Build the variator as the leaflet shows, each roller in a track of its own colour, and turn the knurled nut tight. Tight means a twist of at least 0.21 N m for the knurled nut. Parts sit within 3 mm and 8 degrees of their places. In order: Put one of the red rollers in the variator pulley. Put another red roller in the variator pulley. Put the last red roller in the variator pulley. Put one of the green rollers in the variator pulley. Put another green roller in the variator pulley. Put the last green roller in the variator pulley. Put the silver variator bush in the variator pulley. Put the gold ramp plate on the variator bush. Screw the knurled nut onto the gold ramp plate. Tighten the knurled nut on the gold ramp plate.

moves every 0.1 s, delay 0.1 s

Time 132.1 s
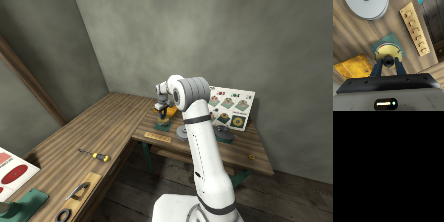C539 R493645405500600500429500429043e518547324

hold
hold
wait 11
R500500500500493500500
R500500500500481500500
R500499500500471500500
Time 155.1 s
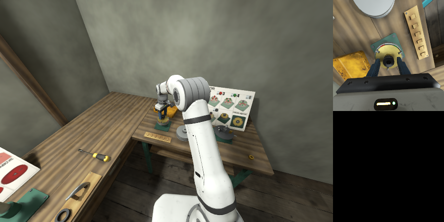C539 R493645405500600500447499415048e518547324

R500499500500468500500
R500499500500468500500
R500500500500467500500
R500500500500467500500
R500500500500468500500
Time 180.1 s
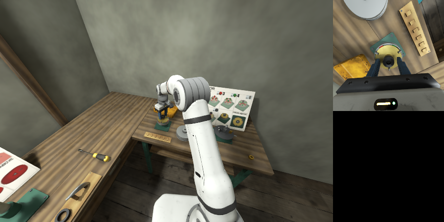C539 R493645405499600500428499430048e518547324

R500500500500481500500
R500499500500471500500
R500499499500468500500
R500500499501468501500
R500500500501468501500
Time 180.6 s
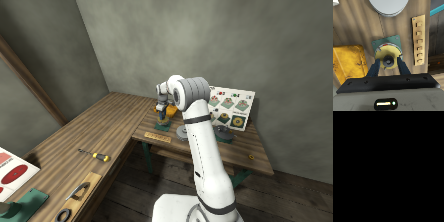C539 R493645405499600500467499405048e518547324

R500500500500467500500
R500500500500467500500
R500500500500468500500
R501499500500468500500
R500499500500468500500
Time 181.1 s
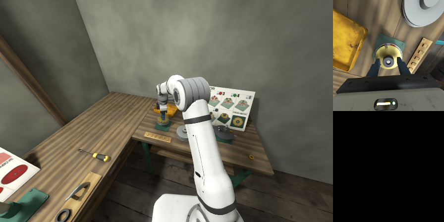C539 R493645404499600499525500403048e518547324

R500500500500468500500
R500500499501468501500
R500500499501468501500
R500499500500468500500
R500500500500467500500
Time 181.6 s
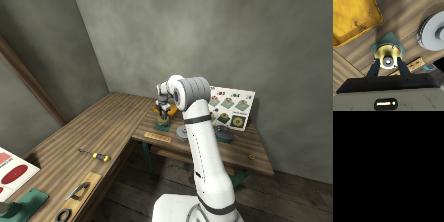C539 R493645404499600500574501432048e518547324

R500500500500467500500
R500499499500468500500
R500499500500468500500
R500500500501468500500
R501500500501468500500
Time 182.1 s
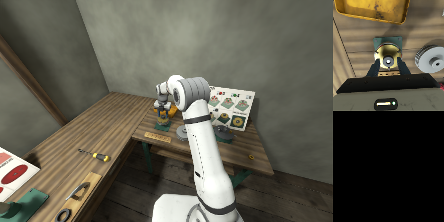C539 R493645404499600499599501484048e518547324

R500500500500468500500
R500500500500467500500
R500500501500467501500
R500499500500468501500
R500500500500468500500
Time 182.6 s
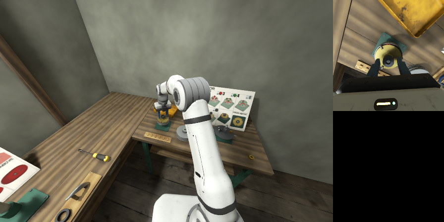C539 R493645404498600499591502541048e518547324

R499500500501468500500
R499500500501475500500
R500500499500487500500
hold
hold
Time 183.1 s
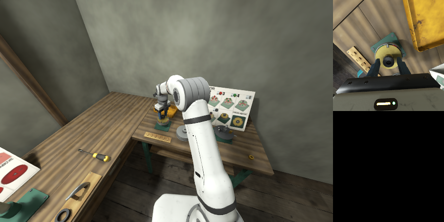C539 R493645404499600499571502570048e518547324

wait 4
R500499500500500500495
hold
hold
R500500500500500500505
R500500500500500500505
R500500500500500500505
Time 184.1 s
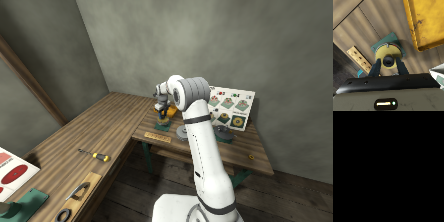C539 R493645404499600499571502570038e518547324

R500500500500500500505
R500500500500500500505
R500500500500500500505
R500499500500500500505
R500499500500500500505
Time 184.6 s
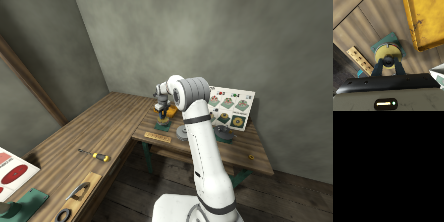C539 R494645404499600499571501570031e518547324

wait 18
R500499500500504500500
R500499500500510500500
R500499500500514500500
R500499500500516500500
R500499500500516500500
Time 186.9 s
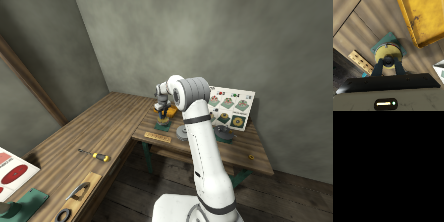C539 R493645404499600499583501556031e518547324

R500499500500516500500
R500499500500516500500
R500499500500516500500
R500499500500516500500
R500499500500516500500
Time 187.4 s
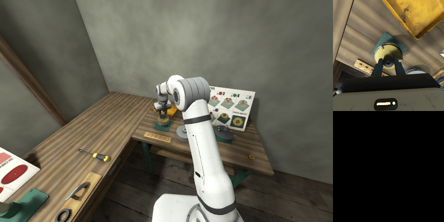C539 R493645404499600499595501531031e518547324

R500499500500517500500
R500499500499517500500
R501499500499516500500
R501499499500516500500
R501499500500516500500
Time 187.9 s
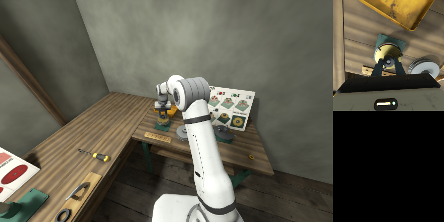C539 R493645404499600499600501501031e518547324

R501499499500516500500
R500499500500516500500
R500499500500516500500
R500499500500513500500
hold
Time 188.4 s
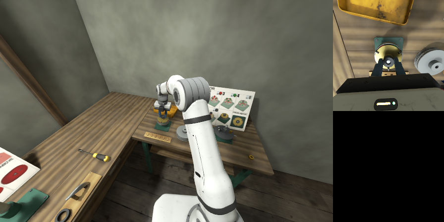C539 R493645404498600499597501474031e518547324

hold
hold
R500499500500508500500
R500499500499523499500
R500499499499534499500
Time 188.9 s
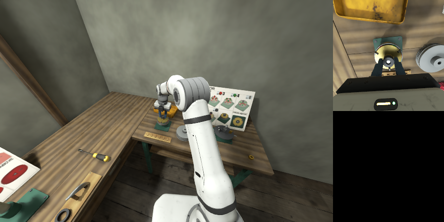C539 R493645404499600499591501459031e518547324

R500499499500538500500
R500500499500539500500
R500500499500539500500
R500500500499539500500
R500500500499539500500
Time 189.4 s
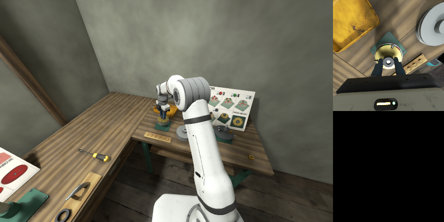C539 R493645404498600500545501410031e518547324

R500500500499539499500
R500499500499539499500
R500499500499539500500
R500499500499539500500
R500500500499539500500
